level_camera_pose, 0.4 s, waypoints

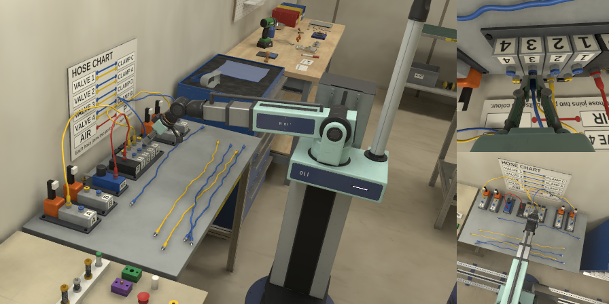R -231 928 1805, -57 80 18, -30 0 -95, 11. Base. Camera 1020, 6 46 88, 99 -12 0
R442732701443580518470500405011 B500500500

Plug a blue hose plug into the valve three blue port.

R442736701445581518470500405000
